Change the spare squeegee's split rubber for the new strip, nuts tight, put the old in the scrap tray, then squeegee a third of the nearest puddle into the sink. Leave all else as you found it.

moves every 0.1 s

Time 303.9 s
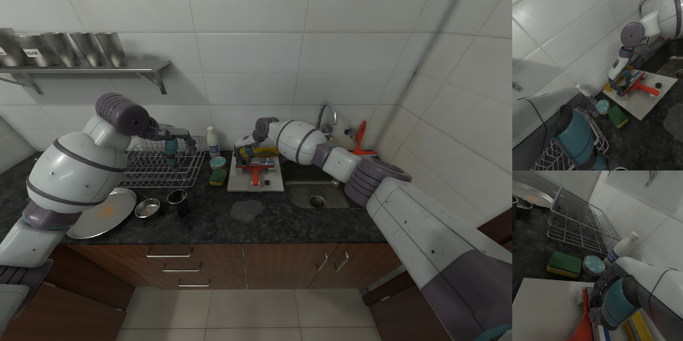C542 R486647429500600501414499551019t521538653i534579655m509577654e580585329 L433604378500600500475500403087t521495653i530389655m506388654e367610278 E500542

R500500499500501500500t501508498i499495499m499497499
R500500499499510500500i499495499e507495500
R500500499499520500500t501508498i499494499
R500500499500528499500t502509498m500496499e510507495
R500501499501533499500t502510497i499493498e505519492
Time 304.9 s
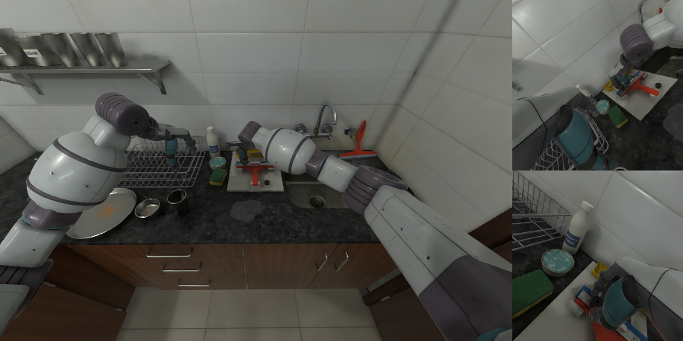C542 R486647428499600499489501599017t521539653i534578655m509575654e578592327 L433604378500600500475500403087t521495653i530389655m506388654e366610278 E500542

R498500500501541499500e465502505
R498500500500533498500t502508498i499495498m500498499
R499500501500518498500t500502500i500499500m500499500
R499501500500504498500t500499500i500501500m500501500
R500500499500497499500
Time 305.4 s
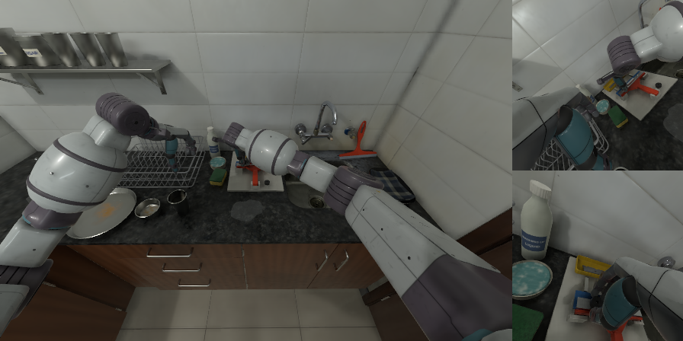C542 R486647428500600500533500594019t520538653i535579655m509576654e567593329 L433604378500600500475500403087t521495653i530389655m506388654e367610278 E500542

R500501499500490499500t501499500i500501500m500501500
R501501499500472500500i500501500m500501500
R501501500500456500500t500496500i500504500m500504500e541489498
R502500500500452501500t500497500m500504500
R502499500499457501500m500504500
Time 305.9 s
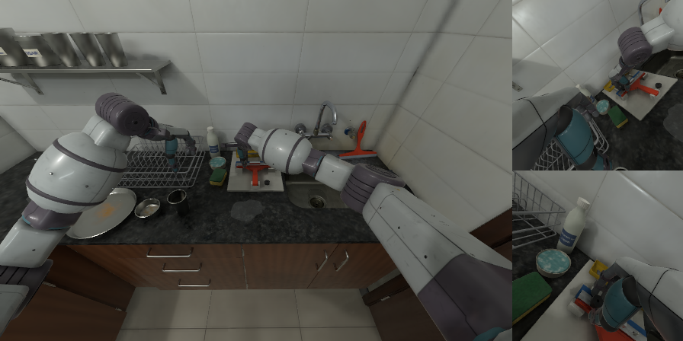C542 R485647428502600501482500598026t521535653i535583655m509580654e579589328 L433604378500600500475500403087t521495653i530389655m506388654e366610278 E500542

R501500500499460501500t500499500m500503500e517492499
R500499502499462502500t500499500
R501499502500464502500i499499499
R501499501499465502500
R500499500499467501500t500501500
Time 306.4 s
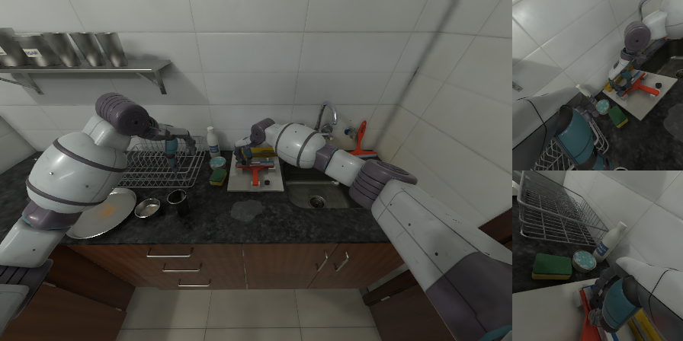C542 R486647429501600501426500567031t521534653i533588655m509583654e582587328 L433604378500600500475500403087t521495653i530389655m506388654e366610277 E500542

R498499499499477501500t500504500i500497499m500497500
Ri501497499m500497501
Rm500497501
Rt500503500m500496500
Ri500498500m500499499
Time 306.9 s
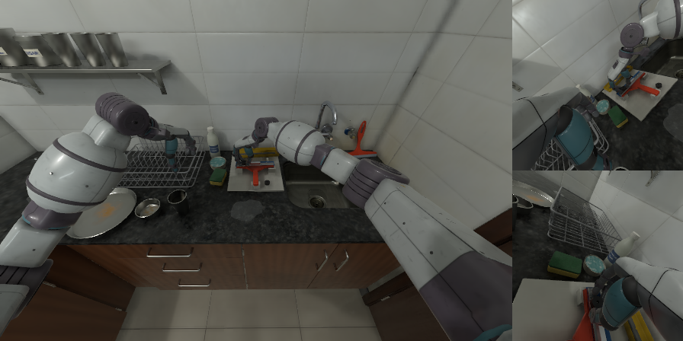C542 R486647429500600500414500551024t521537653i534586654m509579655e579587329 L433604378500600500475500403087t521495653i530389655m506388654e367610278 E500542

Rt501508498i499495499m500497498
Rt501510497i499494499m500496498
Rt501505499i500498500m500498500
R500500500500501500500t500504499i500499500m500497500
R499499500500509500500t500505499i500498500m500497499
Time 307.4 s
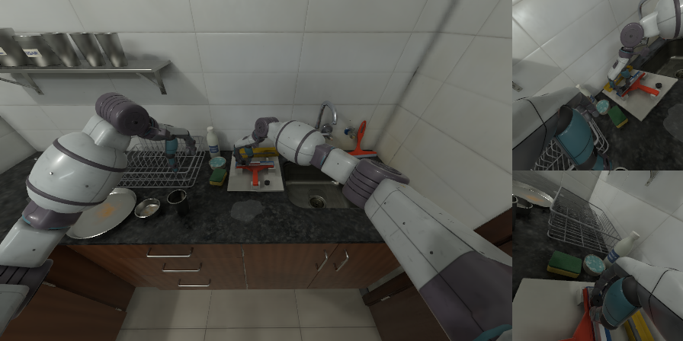C542 R486647428500600500414500551019t522540653i533582654m509578654e579587329 L433604378500600500475500403087t521495653i530389655m506388654e367610278 E500542

R499500499500519500500t500506498
R499500499500528500500t501507498m500497498
R499500499501532500500t502509497i500497499m500496498
R499499499501535500500t502510497i500496499m500495498
R498499499501538500500
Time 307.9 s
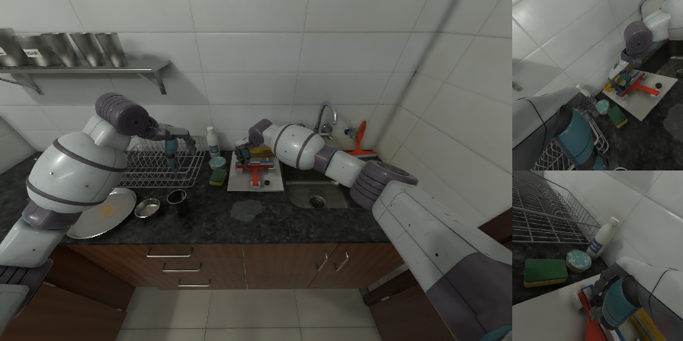C542 R486647428500600500446500584018t521541652i534581654m509577653e583587328 L433604378500600500475500403087t521495653i530389655m506388654e366610278 E500542

R498499499500541500500t502510498i499495499m500494499
R498500499500543499500
R498500500500543499500
R497499500501541499500t502512497i499494499m500494498
R498499500501535498500t502509497i499496499m500496498
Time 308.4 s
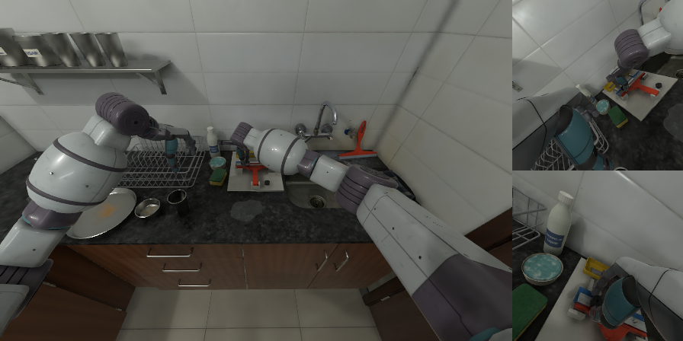C542 R485647428498600500516501599017t521541653i534580654m509577654e572592328 L433604378500600500475500403087t521495653i530389655m506388654e367610278 E500542

R498500500501520498500t501502500i500499500m500499500
R499500500500505499500t500499500i500501500m500501500e492496502
R499501499500497499500
R500501499500491499500t500499500i500501500m500501500
R500502499500474499500t500499500i500501500
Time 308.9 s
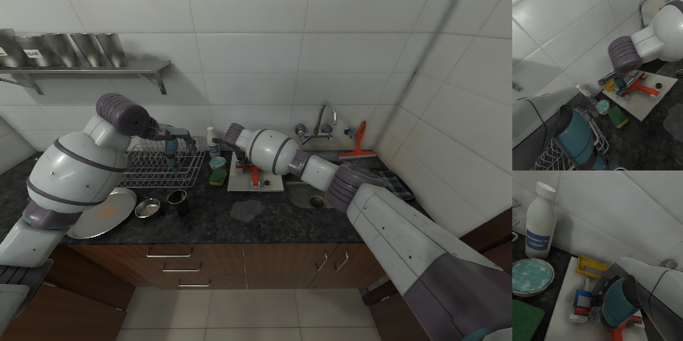C542 R485647428500600500528500596020t521540653i534582654m509578654e568591329 L433604379500600500475500403087t521495653i530389655m506388654e366610278 E500542

R500500500499457500500t500497500i500503500m500503500e539490499
R501500500499452501500
R501499500500456501500m500502500e529488498
R500500500500460502500i500499500
R500498501500462502500m500500499
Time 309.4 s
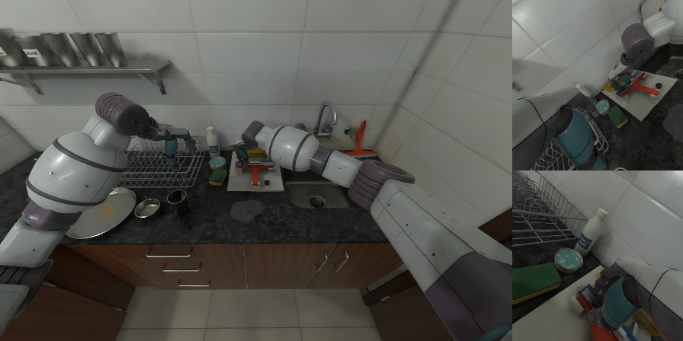C542 R485647428501600501456500590026t520537653i534585654m509582655e582586328 L433604379500600500475500403087t521495653i530389655m506388654e366610278 E500542

R501501501499464501500i500497500
R501500501499465501500
R501500501499467501500t501499500i500499500m500500501
R500500501499477502500t501503500i500497500m500497501
R500500501499489501500i500495500
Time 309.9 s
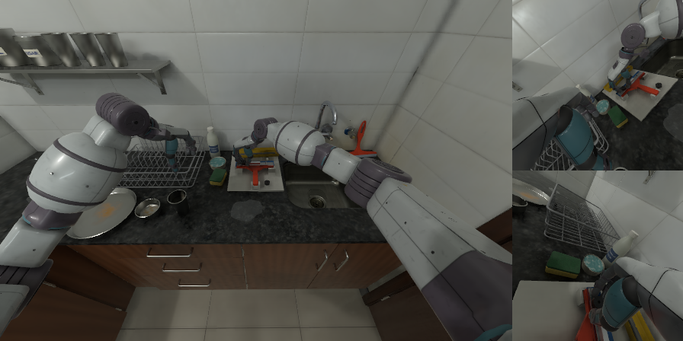C542 R485647428500600501415500552025t521537653i534582654m509581655e579586329 L433604379500600500475500403087t521495653i530389655m506388654e367610277 E500542

Rm500495500
R500499500500500500500t500499500i499500500m500499500
Rt501505498i499499499m500497498
Rt501511497i499497498m500495497
Rt501513496i500495498m500494497
Rt501510497i500496499m500495498
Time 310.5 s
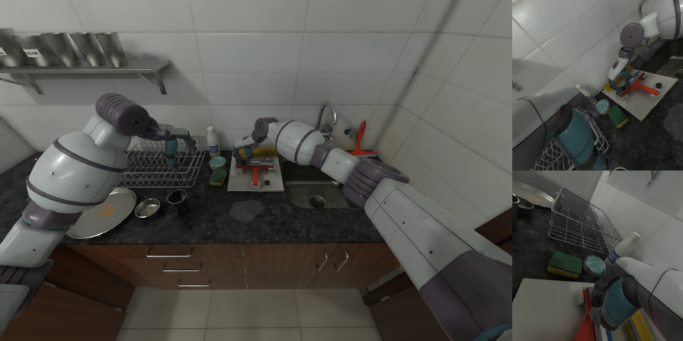C542 R486647428500600500413500550018t522540652i534578654m509579654e579586329 L433604379500600500475500403087t521495653i530389655m506388654e367610277 E500542

Rt500507499i500498500m500496499
hold
Rt500508498
R500500499t501513496i499495498m500493497
R501500498
R500500498500506500500t501514496i499493498m500491497
R500499498500514500500e511496499
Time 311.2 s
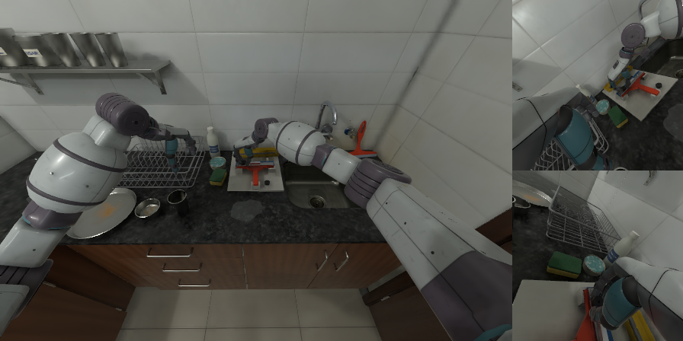C542 R486647428500600500416500555018t521540652i533577653m509579654e580586329 L433604379500600500475500403087t521495653i530389655m506388654e367610277 E500542

R500499499500519500500i499494499
R501499500500520500500t502516495i499493498m499490496
R500500500500520500500t502519494i499492498m499489496
R499500499500519500500t503521493i499491497m499488495
R499500499500519500500
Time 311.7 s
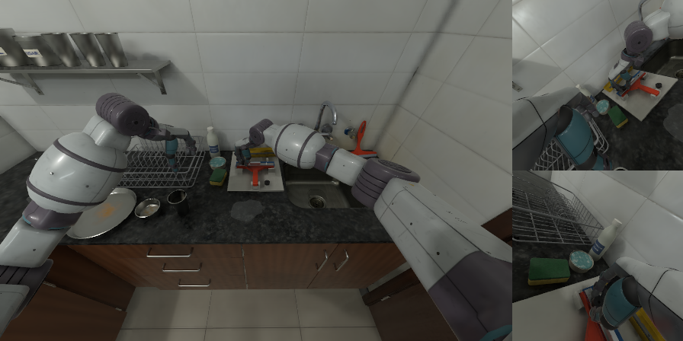C542 R486647428500600500440500580017t521540652i534576654m509579654e584585328 L433604379500600500475500403087t521495653i530389655m506388654e367610277 E500542

R500500500500520500500t503521493e501498501
R500499500500520500500i498492498
R500499500501520499500
R499500500501519499500t503520494m499489496
R499500500500519500500
